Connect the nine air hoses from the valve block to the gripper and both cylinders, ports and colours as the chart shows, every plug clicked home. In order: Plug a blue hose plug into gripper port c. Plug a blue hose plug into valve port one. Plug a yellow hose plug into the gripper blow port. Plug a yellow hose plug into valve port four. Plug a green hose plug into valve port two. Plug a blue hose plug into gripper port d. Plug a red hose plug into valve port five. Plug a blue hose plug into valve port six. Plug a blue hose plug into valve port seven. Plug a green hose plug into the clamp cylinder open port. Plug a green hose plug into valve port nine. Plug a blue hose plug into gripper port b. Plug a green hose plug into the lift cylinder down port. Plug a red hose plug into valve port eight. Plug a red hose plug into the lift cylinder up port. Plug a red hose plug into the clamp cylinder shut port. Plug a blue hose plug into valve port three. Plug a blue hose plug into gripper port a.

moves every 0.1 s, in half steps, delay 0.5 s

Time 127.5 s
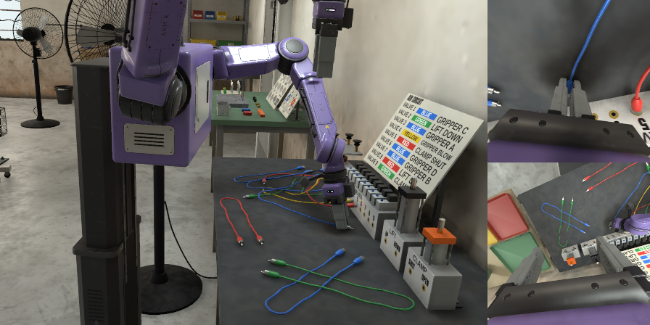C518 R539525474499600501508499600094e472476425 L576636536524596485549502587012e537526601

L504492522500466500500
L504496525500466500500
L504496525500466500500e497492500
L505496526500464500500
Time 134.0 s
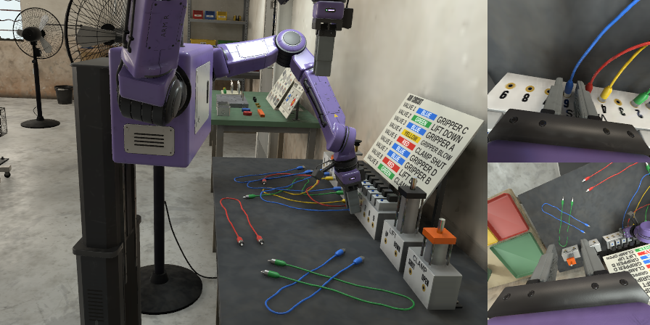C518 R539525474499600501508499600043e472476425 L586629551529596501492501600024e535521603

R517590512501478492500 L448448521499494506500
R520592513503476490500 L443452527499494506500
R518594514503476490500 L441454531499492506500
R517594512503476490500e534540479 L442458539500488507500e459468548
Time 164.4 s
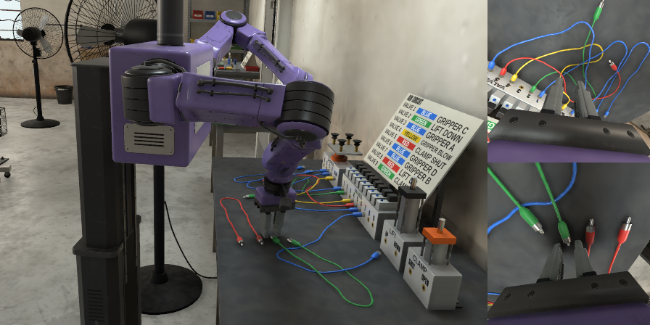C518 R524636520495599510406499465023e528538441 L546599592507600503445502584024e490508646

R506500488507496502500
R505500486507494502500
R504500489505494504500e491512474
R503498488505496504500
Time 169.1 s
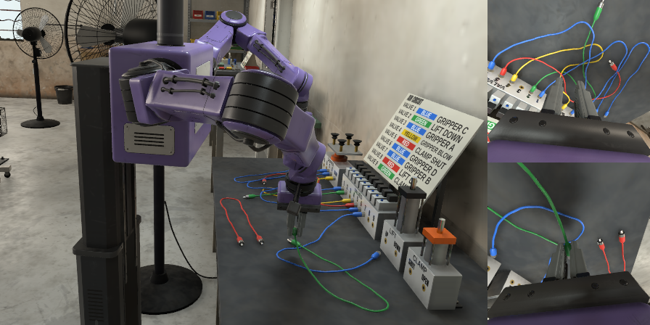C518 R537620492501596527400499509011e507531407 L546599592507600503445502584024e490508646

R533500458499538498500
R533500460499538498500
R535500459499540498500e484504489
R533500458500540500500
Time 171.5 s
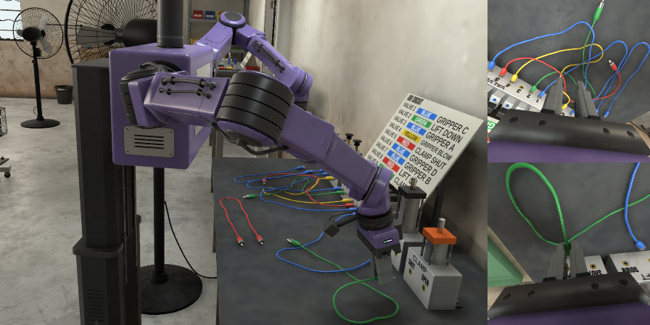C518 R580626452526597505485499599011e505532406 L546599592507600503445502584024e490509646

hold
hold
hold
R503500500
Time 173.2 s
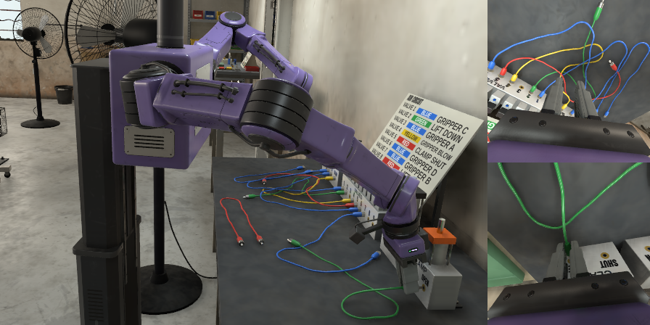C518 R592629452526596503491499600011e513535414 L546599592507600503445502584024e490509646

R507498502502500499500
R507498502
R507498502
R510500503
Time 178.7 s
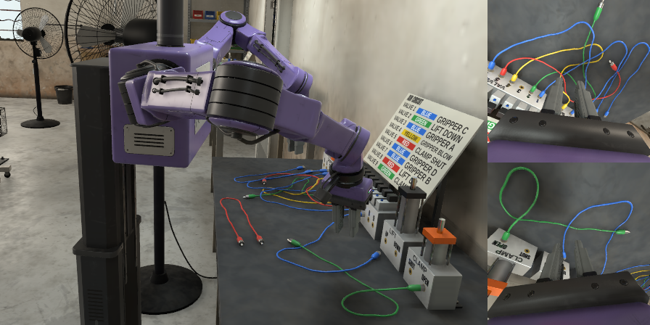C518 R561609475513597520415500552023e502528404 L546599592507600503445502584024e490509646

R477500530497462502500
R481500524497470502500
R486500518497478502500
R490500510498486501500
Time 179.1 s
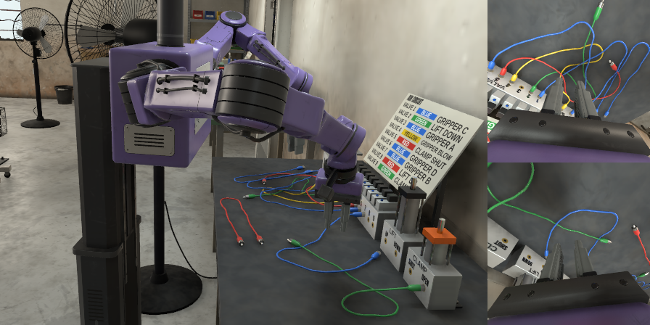C518 R557609480507598521405500532023e504527406 L546599592507600503445502584024e490508646

hold
hold
hold
R496504505500496500500
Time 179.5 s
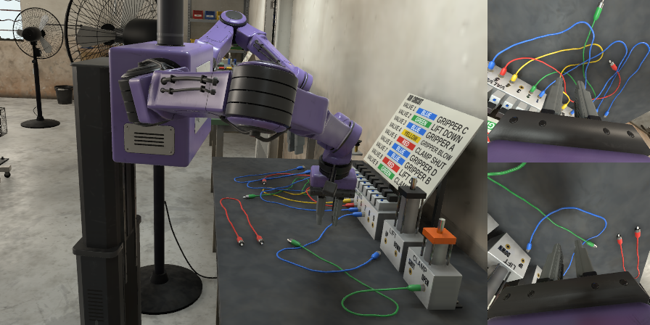C518 R552609486500598519400499506023e508528409 L546599592507600503445501584024e490508646

R494508512500488500500
R488516521499478498500
R484522529499470498500e520516520
R479528536497464500500
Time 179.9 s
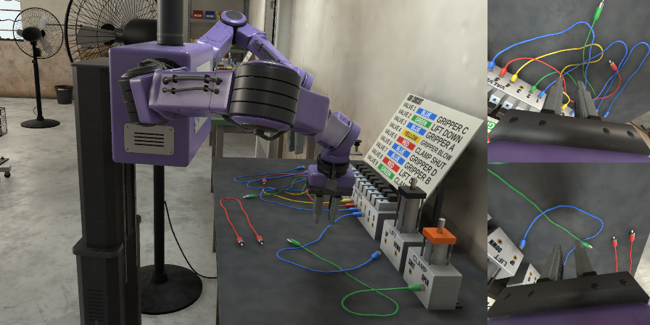C518 R551609487499598519400499500023e509528410 L546599592507600503445502584024e490508646

R477530540497462500500
R478530541496460498500
R478532541498460497500
R478532541498458497500e527524532
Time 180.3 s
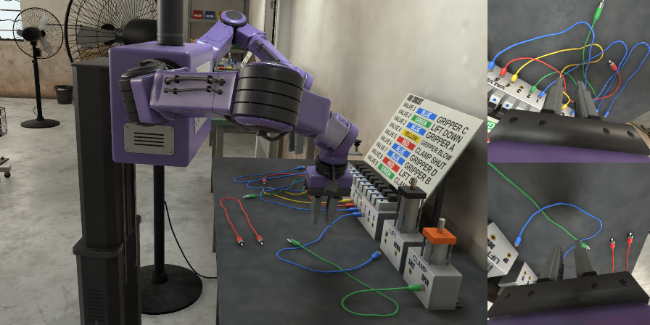C518 R550611490497598518400499492023e510528411 L546599592507600503445502584024e490508646

R477532540499460498500
R475530541497460500500
R477532540497460500500
R479532538496462498500
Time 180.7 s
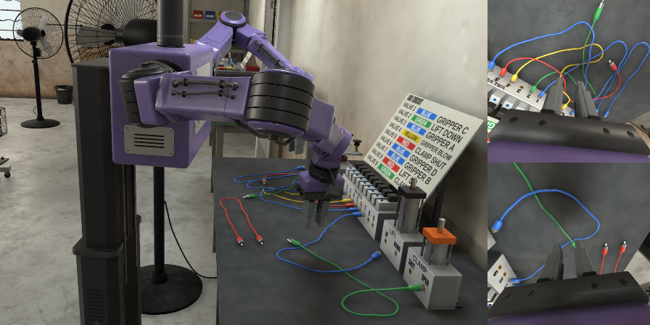C518 R546616496494599515405499470023e514531416 L546599592507600503445502584024e490509646

R484534532498468497500
R488534521499478498500e512526523
R493532510500488500500
R497522502
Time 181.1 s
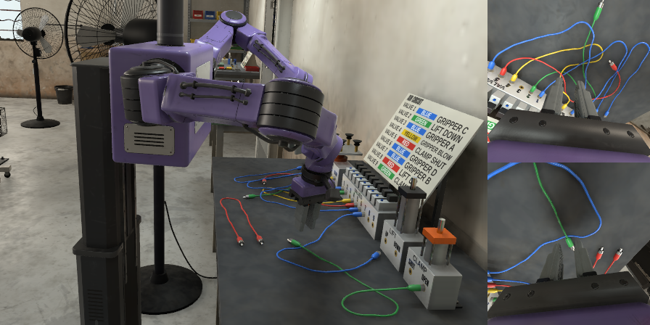C518 R542622503491599512415499448023e519535422 L546599592507600503445501584024e490508646

hold
hold
hold
hold
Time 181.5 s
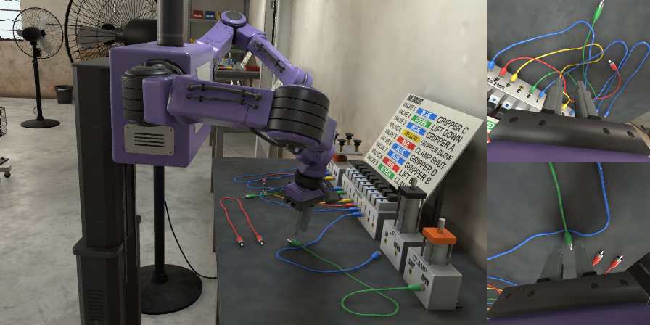C518 R540628509490599509426499433023e523538429 L546599592507600503445502584024e490508646

R500504500
R500508500
R500512500
R500512500499502498500
R500512500
R500512500
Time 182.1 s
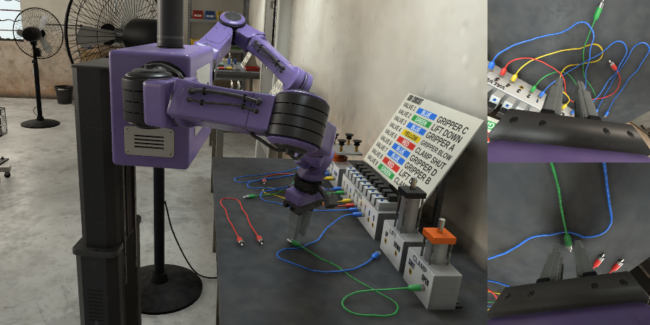C518 R539630509490599509426499432023e523540430 L546599592507600503445502584024e490509646

R500512500
R500512500
R500512500
R500512500
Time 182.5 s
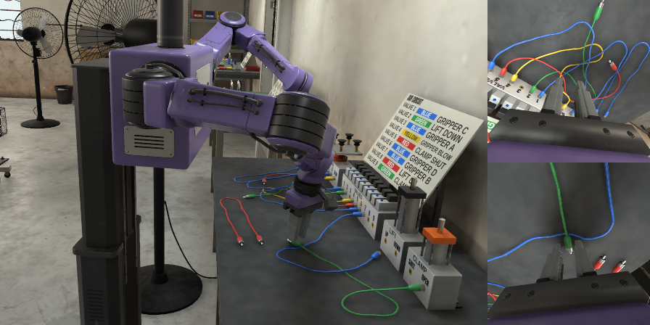C518 R539631509490599509426499433023e524541430 L546599592507600503445502584024e490509646

R500510500
R500508500
R499506498
R500506497
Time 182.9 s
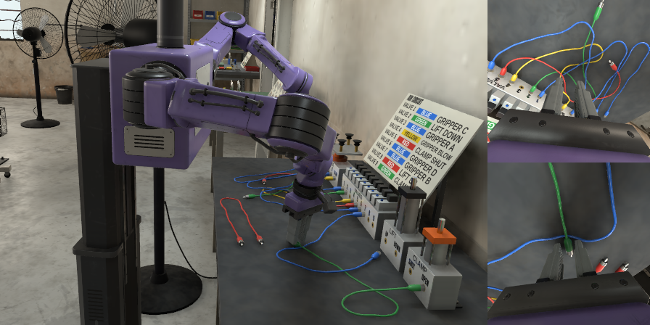C518 R540633509491599508426499433023e524542431 L546599592507600503445502584024e490509646

hold
hold
R500500500
hold
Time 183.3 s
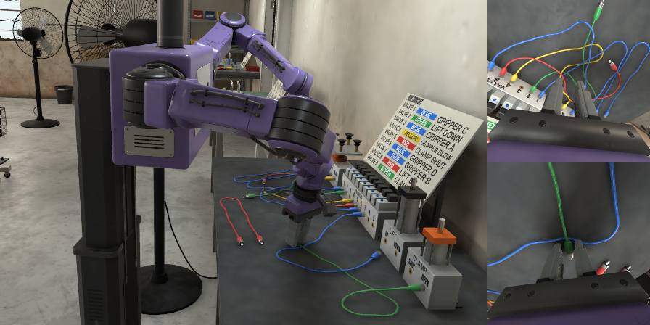C518 R540635509491599508426499433023e524543431 L546599592507600503445502584024e490509646

hold
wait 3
R500500500502500499494
hold
hold
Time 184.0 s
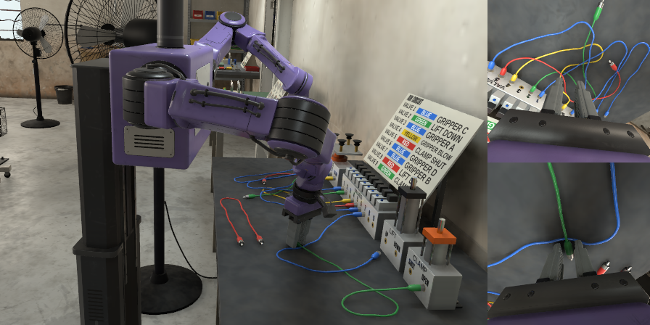C518 R540636509491599508426499433023e524543431 L546599592507600503445502584024e490509646

R498502501
hold
R498504501
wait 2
R500504500501500502483
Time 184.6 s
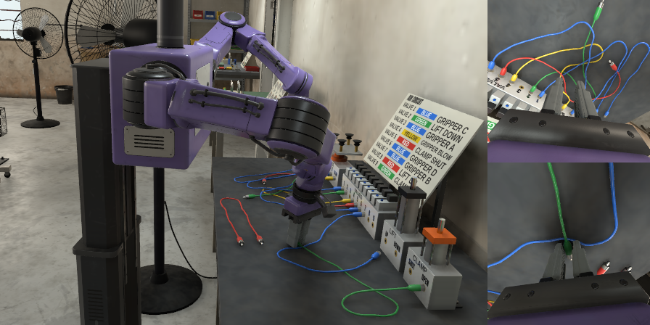C518 R540636509491599509426500433017e524543431 L546599592507600503445502584024e490509646

hold
hold
hold
hold
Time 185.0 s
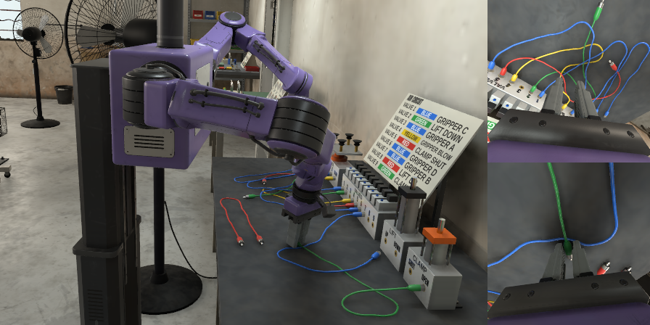C518 R539636509492599509426500433017e524543431 L546599592507600503445502584024e490509646

hold
hold
hold
hold
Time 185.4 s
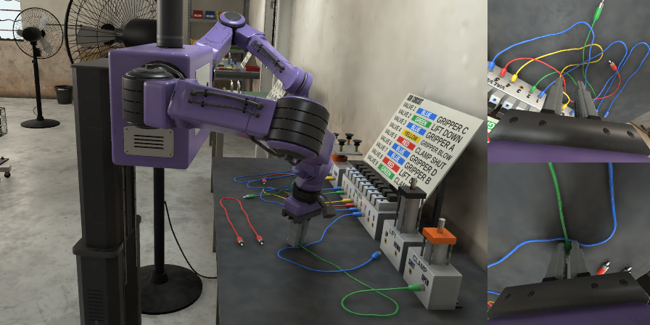C518 R539636509491599509426499433012e524543431 L546599592507600503445502584024e490509646

hold
R500494500
R498484501500500500500
R496470505500502500500
R494462512500506500500
R488462524498510501500
R484466535498516501500
R479476546498520501500e513488530
R474482552500524500500
R473486555500526500500
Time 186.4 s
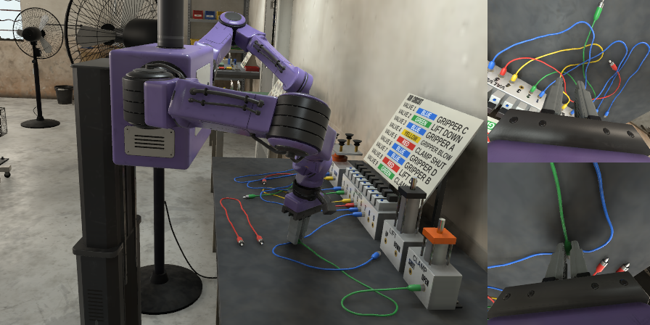C518 R539634509491599509426500433012e524542431 L546599592507600503445501584024e490509646

R477488552500528500500
R485490546500532500500
R496492538500534500500
R507492530500536500500
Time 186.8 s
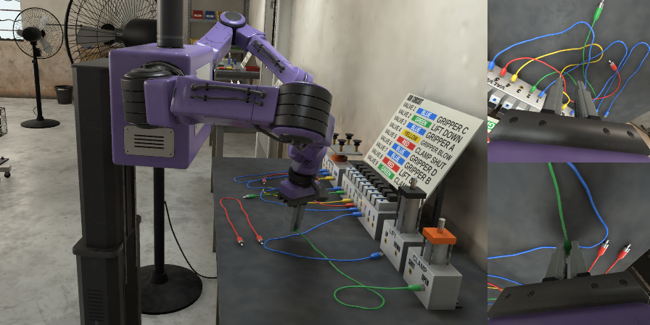C518 R536627515492599509419499441012e525537434 L546599592507600503445501584024e490509646

R516494521500536500500e503494518
R520494517502538499500
R524494515502538499500
R524494515500538500500
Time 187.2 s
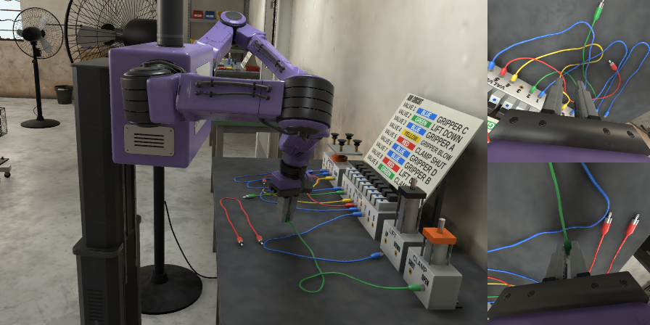C518 R533625523493599510411498454012e528535441 L546599592507600503445501584024e490509646

R524496515500538500500
R524496515500538500500e503494518
R524496515500538500500
R524496515500540500500
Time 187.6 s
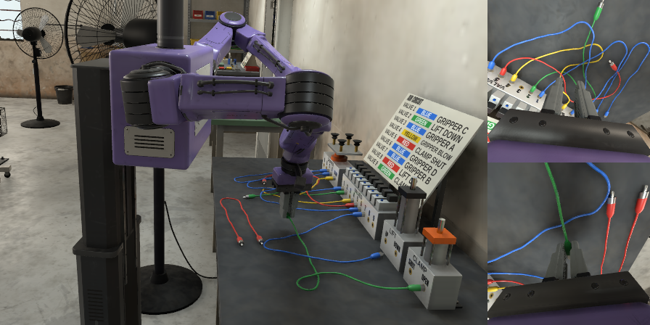C518 R536624528496599511403499477012e529534445 L546599592507600503445502584024e490509646

R525496514500540500500
R525496514502538499500
R525496514500538500500e500494517
R525496514500538500500
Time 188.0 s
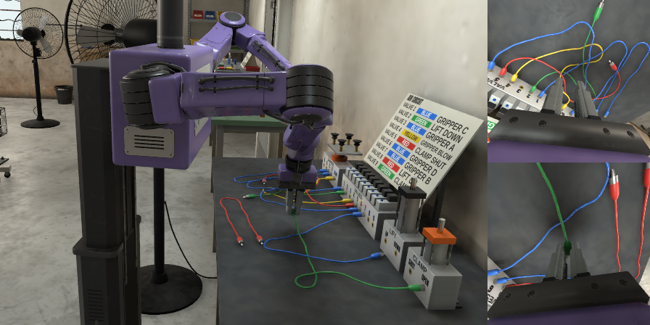C518 R540623530499599512400499500012e529532448 L546599592507600503445502584024e490509646

R526496511500538500500
R528498507500538500500
R528500501500538500500e500494513
R530502497500540500500
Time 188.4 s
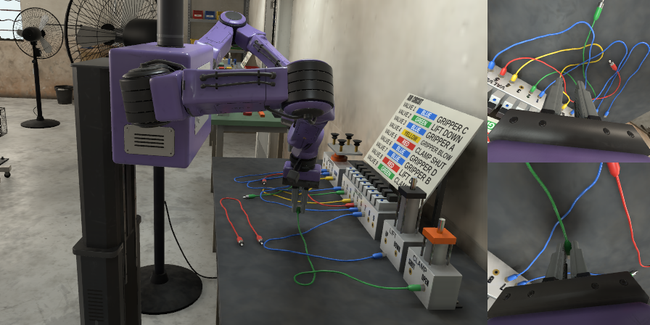C518 R544623533501599512403499523012e529530452 L546599592507600503445502584024e490509646

R530502493500540500500
R531502492499540498500
R531500492499538498500e500496507
R532500493499538498500
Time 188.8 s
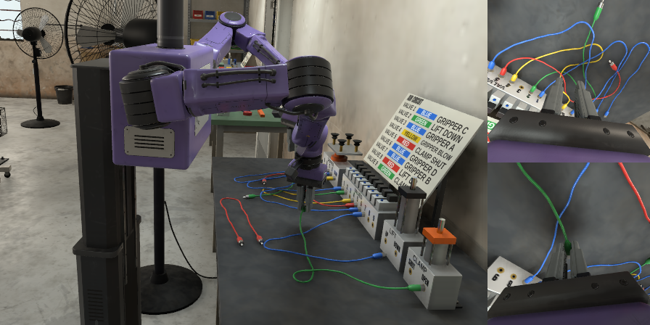C518 R549623534504599511410498544012e529529455 L546599592507600503445502584024e489509646

R531502492500538500500
R533502490502538499500
R533502490502538499500
R531500492500538500500
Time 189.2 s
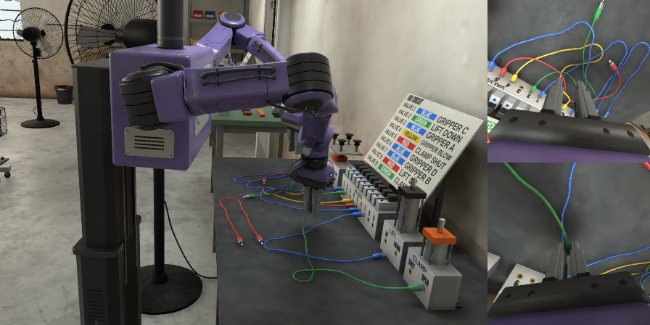C518 R554623533507599510424499564012e529528457 L546599592507600503445501584024e489510646

R531502492500540500500e500502513
R533502490500540500500
R536504491500538500500
R539506488500536500500
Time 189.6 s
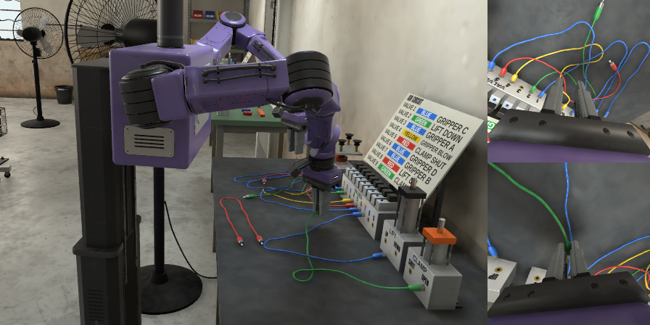C518 R559623532509599508440499580012e529527459 L546599592507600503445502584024e490509646

R546510488500534500500
R552514486500532500500
R555516487500530500500e504528515
R555518487500526497500
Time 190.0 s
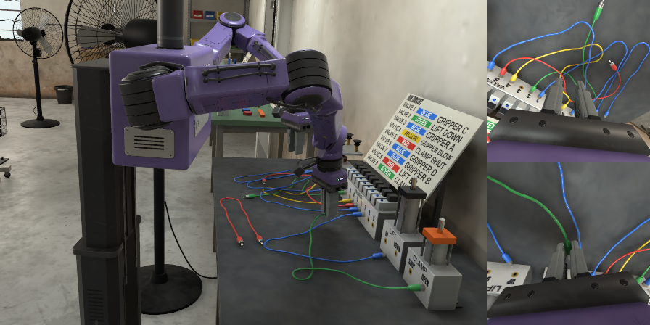C518 R565624530511599506461499592012e529527461 L546599592507600503445502584024e489510646

R552518489500522497500
R542518493
R530514497
R517508500
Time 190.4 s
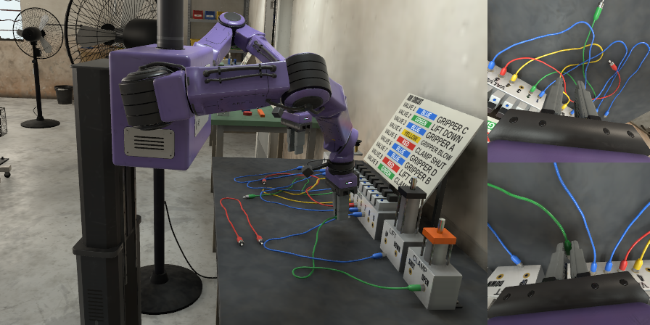C518 R573626528511599503480499598012e529529464 L546599592507600503445502584024e489510646

hold
R503500500500500500500
hold
hold
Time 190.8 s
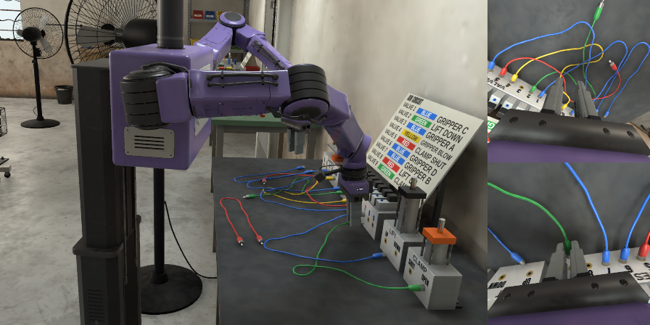C518 R581629526512599502491499600012e530534467 L546599592507600503445502584024e489509646

hold
R503498500
R507498500
R512496499
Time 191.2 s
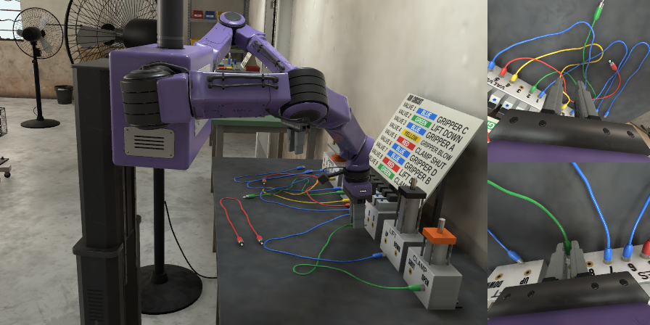C518 R583629526512599502492499600012e530535468 L546599592507600503445502584024e489509646

R512498499
R514498499
R513500500
R510500500
R506500501
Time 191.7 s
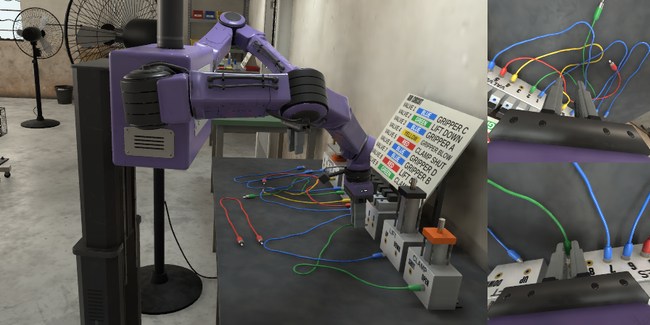C518 R583629526512599502491499600012e530536468 L546599592507600503445502584024e489509646

R506500501
hold
R504500499
R506500501
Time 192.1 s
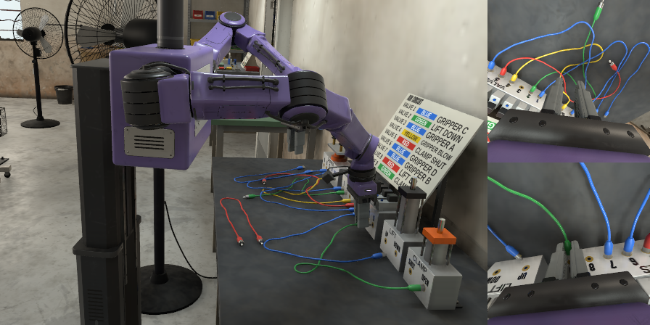C518 R586629526512599502491499600012e530537469 L546599592507600503445502584024e489509646

R506500501
R508500501
hold
R508500501
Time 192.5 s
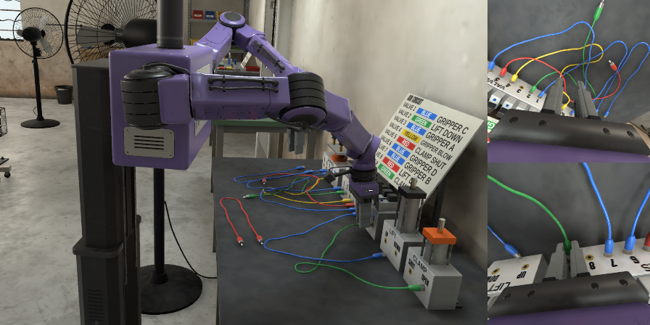C518 R587629526512599502492499600012e530538469 L546599592507600503445502584024e489509646

R508500501
R510500503
R511500502
R511500502
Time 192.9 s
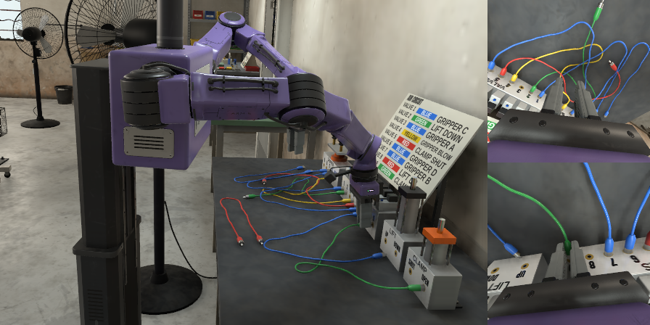C518 R587629526512599502492499600012e530538470 L546599592507600503445502584024e489509646

R512500503
R514500502
R514500502
R517500502
